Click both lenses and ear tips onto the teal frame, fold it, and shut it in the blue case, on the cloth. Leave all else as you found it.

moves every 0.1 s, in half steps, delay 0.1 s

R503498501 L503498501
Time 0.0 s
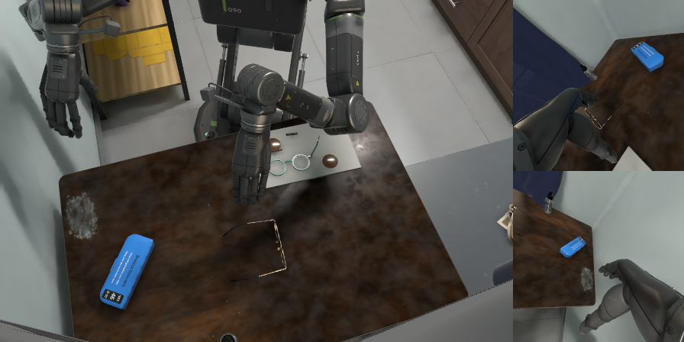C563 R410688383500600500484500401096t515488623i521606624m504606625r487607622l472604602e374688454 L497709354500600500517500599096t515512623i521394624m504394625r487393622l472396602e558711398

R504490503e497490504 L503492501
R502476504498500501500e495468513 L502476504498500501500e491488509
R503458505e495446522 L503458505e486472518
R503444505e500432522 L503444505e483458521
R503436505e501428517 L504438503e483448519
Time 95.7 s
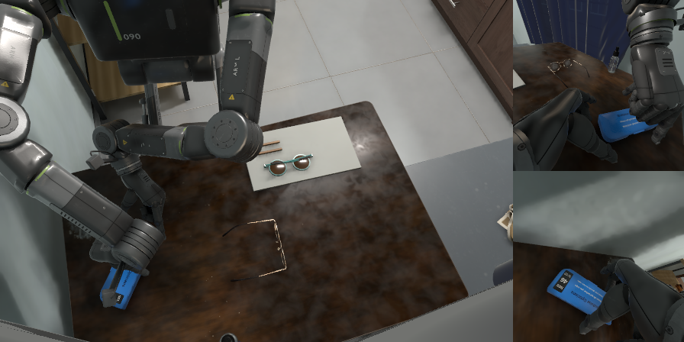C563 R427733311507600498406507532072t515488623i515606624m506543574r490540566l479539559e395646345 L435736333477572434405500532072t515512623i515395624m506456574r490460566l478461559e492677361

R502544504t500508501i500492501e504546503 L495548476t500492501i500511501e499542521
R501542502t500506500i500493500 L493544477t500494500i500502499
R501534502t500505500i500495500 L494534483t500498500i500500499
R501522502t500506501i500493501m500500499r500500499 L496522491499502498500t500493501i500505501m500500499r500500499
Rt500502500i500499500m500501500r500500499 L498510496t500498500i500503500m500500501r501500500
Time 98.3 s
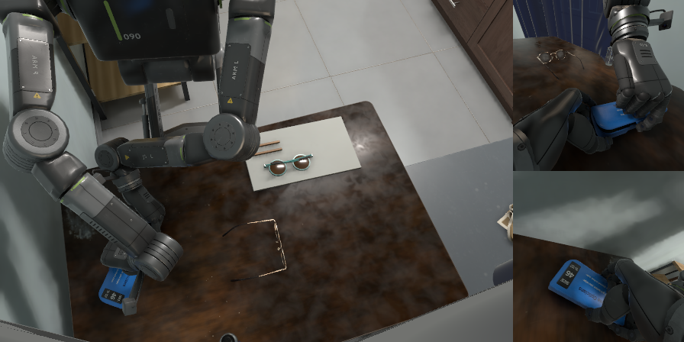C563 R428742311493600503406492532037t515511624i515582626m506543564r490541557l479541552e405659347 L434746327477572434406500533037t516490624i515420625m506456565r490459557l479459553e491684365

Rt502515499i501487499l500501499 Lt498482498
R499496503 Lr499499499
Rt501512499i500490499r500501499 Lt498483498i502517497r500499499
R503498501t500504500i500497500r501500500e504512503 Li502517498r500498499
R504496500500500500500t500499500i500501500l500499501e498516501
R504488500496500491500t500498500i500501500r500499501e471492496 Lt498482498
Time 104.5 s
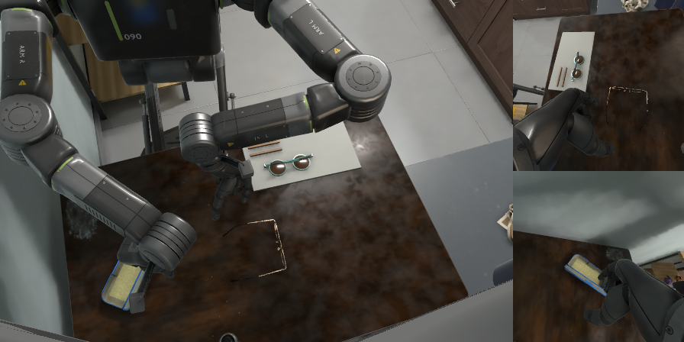C563 R450713304516599494407517532044t515506624i516587626m506543574r490540566l479539559e407648346 L492713338488584447443451434054t515500624i515406625m506456574r490460566l479461560e549648369

L597492503510436531500
L598494500509436529500
L598496496507434525500
L599500493505434524500
L596502492502438523500
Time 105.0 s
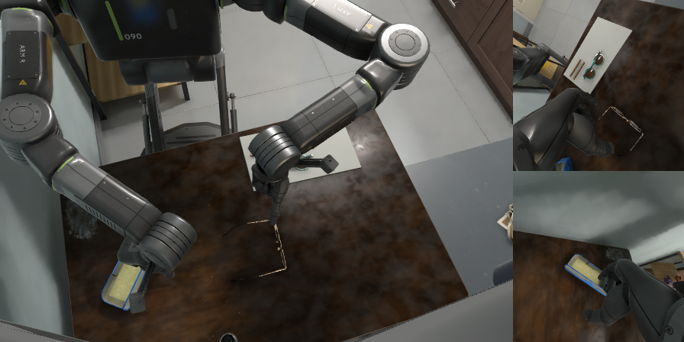C563 R450713304516599494407517532044t515506624i516587626m506543574r490540566l479539559e407648346 L516712338495586450499449414054t515500624i515406625m506456574r490460566l479461560e569650389

L588504494500444520500
L574502494499452516500
L559502494499462512500
L540500496499474507500
hold
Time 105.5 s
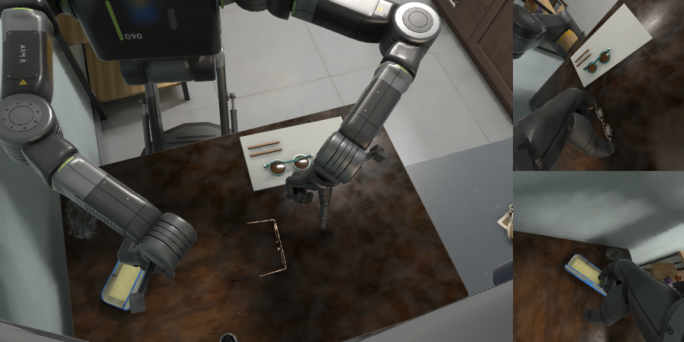C563 R450713304516599494407517532044t515506624i516587626m506543574r490540566l479539559e407648346 L535713336503586449540453422054t515500624i515406625m506456574r490460566l479461560e577651404

L503498501
hold
hold
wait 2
R496498502 L495496503
L494496501
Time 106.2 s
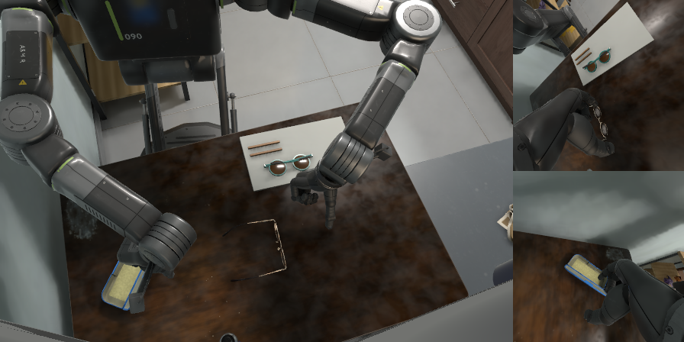C563 R450713304516599494407517532044t515506624i516587626m506543574r490540566l479539559e407648346 L537713336504586450543453423054t515500624i515406625m506456574r490460566l479461560e578651406

hold
hold
hold
L499498503 B500501500
B497507503
B492518508
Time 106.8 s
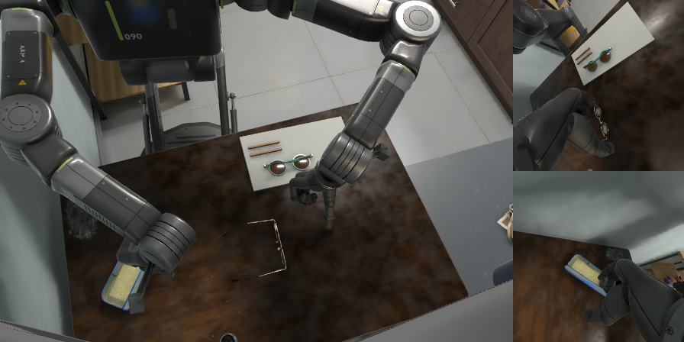C563 R450713304516599494407517532044t515506624i516587626m506543574r490540566l479539559e407648346 L536713336504586450543453423054t515500624i515406625m506456574r490460566l479461560e578651405

B486530514
B482541519
B478550523
R504496505 B476553525
B475554525
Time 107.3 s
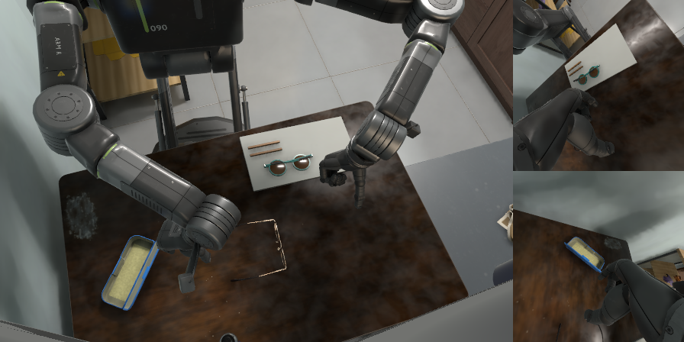C563 R472713313516599495405517527044t515506624i516587626m506543574r490540566l479539559e427648353 L557713349507586450547453425054t515500624i515406625m506456574r490460566l479461560e595651421

B477549523
B481543520
B485532515
B491520509
hold
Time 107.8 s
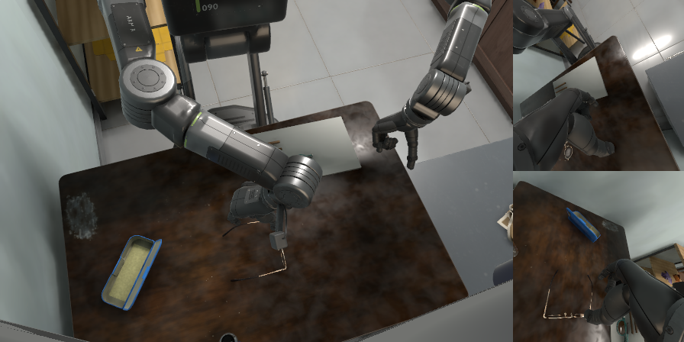C563 R505713329516599496403517520044t515506624i516587626m506543574r490540566l479539559e455648365 L586713372511586450553453429054t515500624i515406625m506456574r490460566l479461560e618651445

hold
hold
hold
hold
hold
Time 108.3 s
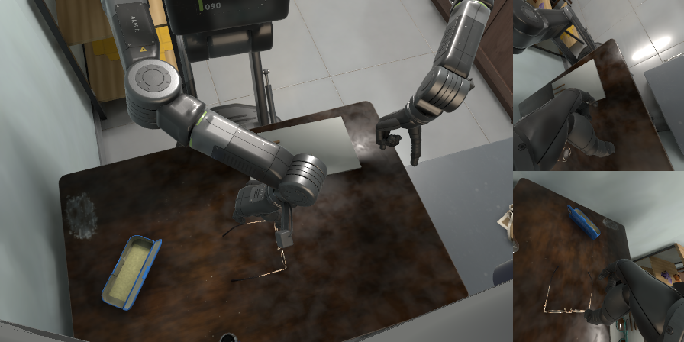C563 R506713329517599497403517519044t515506624i516587626m506543574r490540566l479539559e458648366 L587713372511586451553453429054t515500624i515406625m506456574r490460566l479461560e620651447

hold
hold
hold
hold
hold
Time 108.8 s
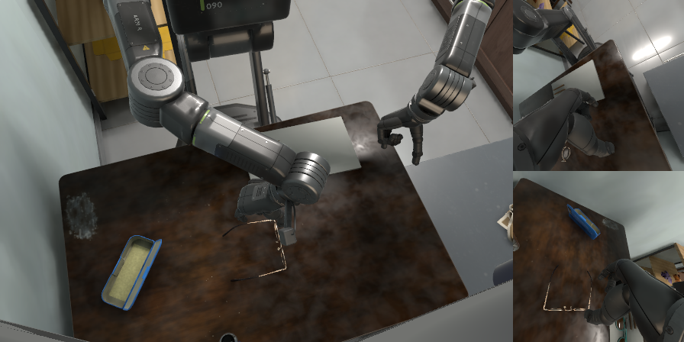C563 R506713330517599496403517519044t515506624i516587626m506543574r490540566l479539559e458648366 L588713373511586451553453430054t515500624i515406625m506456574r490460566l479461560e620651447

Ri500501500m500500501
Rt500497500i501504500m500500507
Rt500491501i504510501m499506526
Rt500485500i506512500m499532545
Rt500485498i506510499m500555541
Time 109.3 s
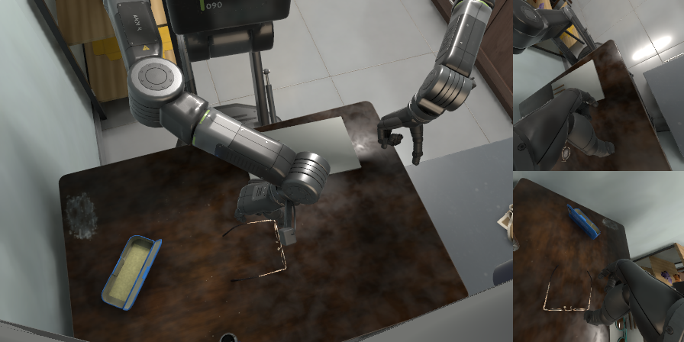C563 R506713330517599496403517519050t515503625i517592626m505543584r490540566l479539559e458648366 L588713373511586451553453430054t515500624i515406625m506456574r490460566l479461560e620651448

Ri503509498m501550523
Ri502506499m501533505
Rm501515500
hold
hold
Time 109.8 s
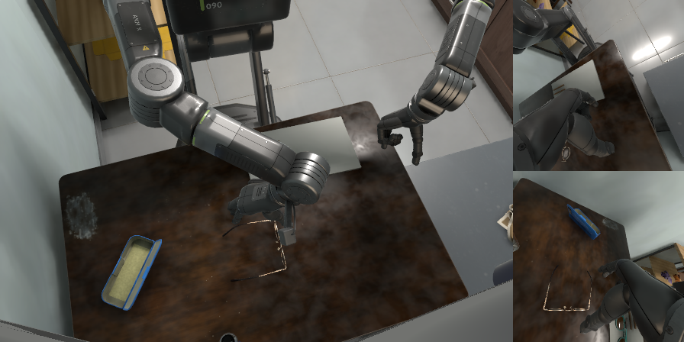C563 R506713330517599496403517519096t515488623i523605625m506604626r490540566l479539559e458648366 L588713373511586451553453430054t515500624i515406625m506456574r490460566l479461560e620651448

hold
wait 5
R497478504500496500500t500505501i501499500m500499500
R498460505500492500500t500511502i501494501m500493500
R503452516498480501500t500516501i500489500m500488500
R510462531496466502500t500513500m500488500e492460497
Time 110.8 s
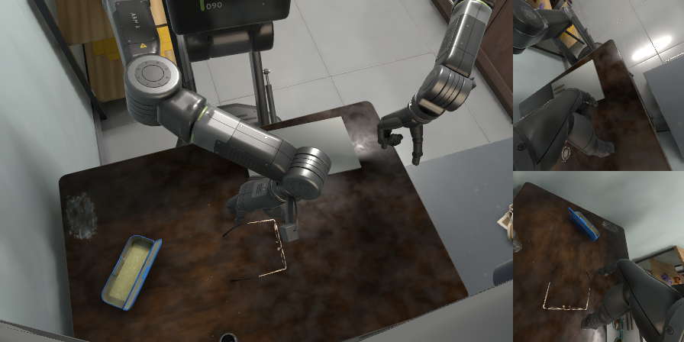C563 R506708330517599497403517516089t515495624i524597627m506602625r490540566l479539559e457646366 L588713373511586451553453430054t515500624i515406625m506456574r490460566l479461560e620651448

R517478550495452504500t500510500i500496498m500488500e493458499
R521494563495442504500t500511500i500494499m500488500e496466500
R523510571496436506500t500514500i500489500m500488500
R523516573496432506500t500512500i500488500m500488500
R523522573496432506500t500510500i500488500m500488500
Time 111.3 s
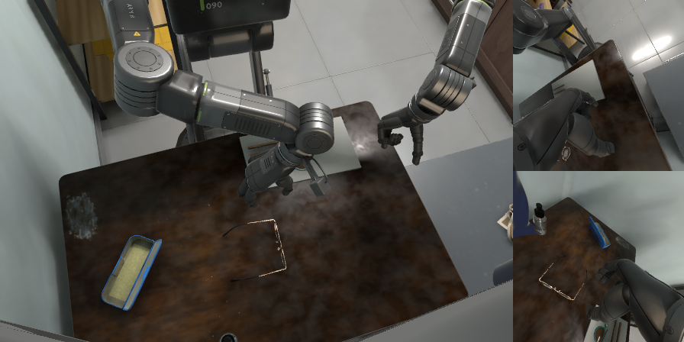C563 R511706343514599500405513472052t515516625i523583625m506582626r490540566l479539559e455638365 L588713373511586451553453430054t515500624i515406625m506456574r490460566l479461560e620651448

R524524570495432504500t500509500i500488500m500488500
R523528567495432504500t500509500i500488500m500487500e507514501
R523532567495432504500t500510500i500488500m500489500e504540498
R524534569497432504500t500503499i500498499m500497499e504556498
R523536567495434504500t501513496i499494498m500494497r500501498l500500498e502564499
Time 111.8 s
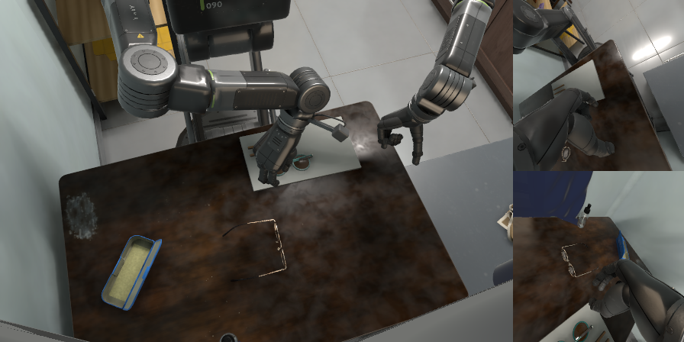C563 R518713359508600502435507424019t515530625i523565626m506563626r490540566l479539559e456640365 L588713373511586451553453430054t515500624i515406625m506456574r490460566l479461560e620651447

R522538565495434504500t500502500i500497500m500498500r500500501l500500501e501572502
R523542567495434504500t501507498i500495499m500495499r500500499l500500499e501582506
R521546563495436504500t501513495i499492498m499493497r500500498l500501498e498580510
R519548559495440504500t500496501i500502501m500501501r500500501l500500501e499572512
R514550549497446504500t500501500i500500501m500499500r499500500l500500501e499554512
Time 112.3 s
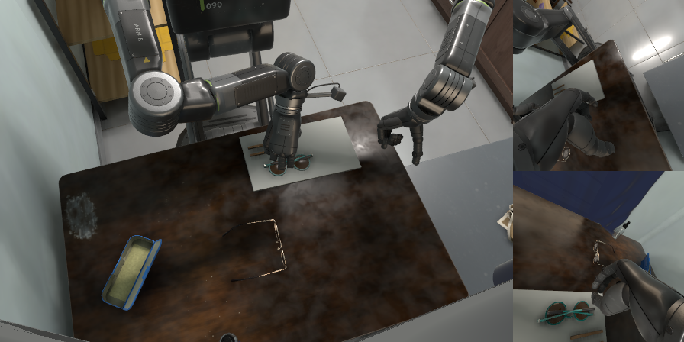C563 R523724375503600502484502401000t516543620i523558623m506556622r490540564l479540557e456657366 L588713373511586451553453430054t515500624i515406625m506456574r490460566l479461560e620651447

R512548539496456502500t499490504i501503502m500505503r500500502l500500502e498542510
R507542525498466501500m500503501r500500501e496528506
R503536516498476501500
R501520506
R499508503500494500500
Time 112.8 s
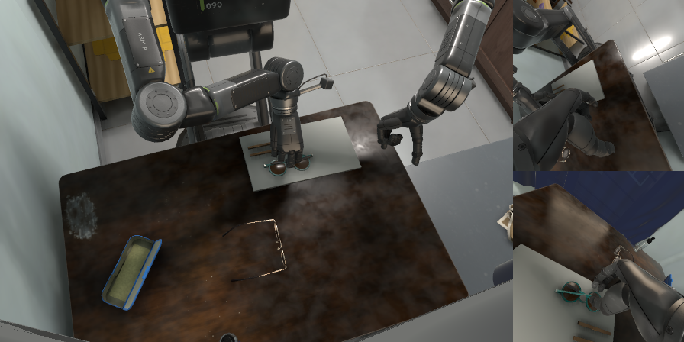C563 R526734382500600500515500401014t515533624i524561626m506561625r490540566l478539560e455667368 L588713373511586451553453430054t515500624i515406625m506456574r490460566l479461560e620651447

hold
R496498500500500500500
hold
R498506501
R499520503499504498500e502522508
R499534503e502536513
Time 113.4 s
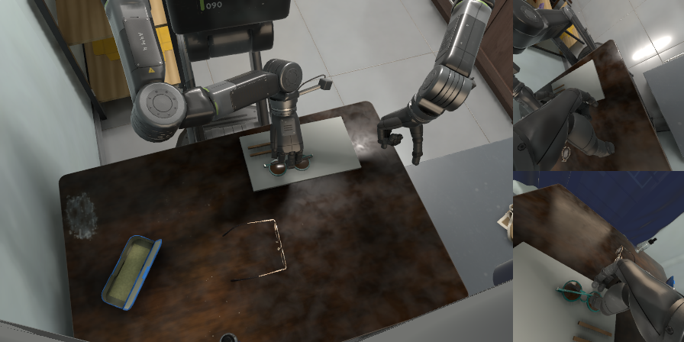C563 R526735382500600500516500401014t515533625i524561626m506562625r490540566l478539560e455667368 L588713373511586451553453430054t515500624i515406625m506456574r490460566l479461560e620651447

R497540504e495544513
R498534501e495538513
R496524502500500500500e498526510
R498514501
hold
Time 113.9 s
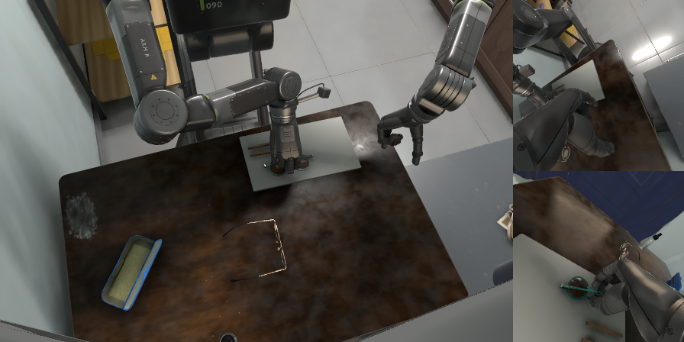C563 R526743382500600500514500401014t515533625i524561626m506562625r490540566l478539560e454676371 L588713373511586451553453430054t515500624i515406625m506456574r490460566l479461560e620651447

hold
R498498501
hold
Rt500504500i500496500m500498501
Rt500506500i500494500m500496501
Rt500506500i500494500m500495500
Rt500505500i500493500m500494500
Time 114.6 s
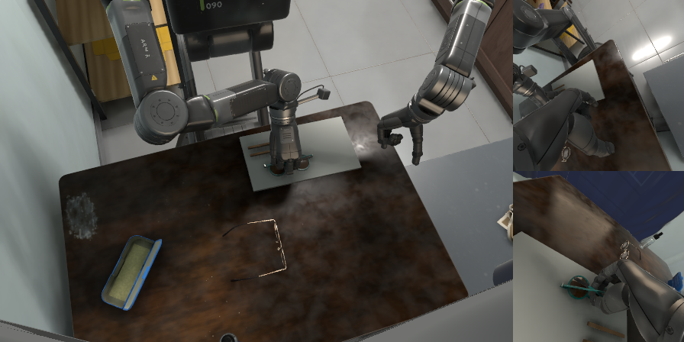C563 R526744382500600500514500401008t515536625i524558626m506560626r490540566l478539560e454676371 L588713373511586451553453430054t515500624i515406625m506456574r490460566l479461560e620651447

Rt500505500i500494500m500494500
Rt500501500m500495500
Rt501506498i499496498m500499499
Rt501511496i498493497m500497497r500500498l500500498
Rt501513495r500500497l501500497
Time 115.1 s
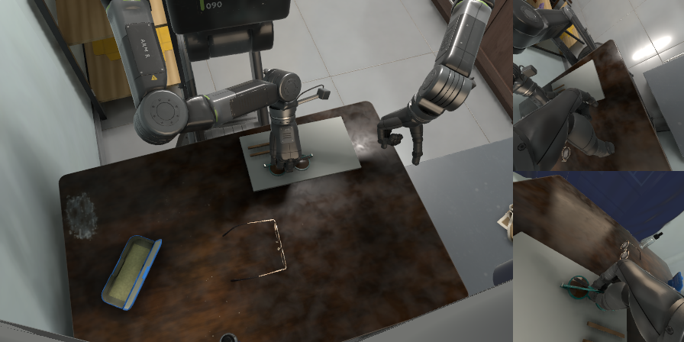C563 R526744382500600500514500401000t515539625i524552626m506552625r490540566l478539560e454676371 L588713373511586451553453430054t515500624i515406625m506456574r490460566l479461560e620651447

Rt502515495i499494497m500496498r500500497
R497498499t502516495r500500497l501501497
R497480499t502517495r500500497
R496460500500502500500
R484446490500514500500t502514495m499495498r500500497l500500498
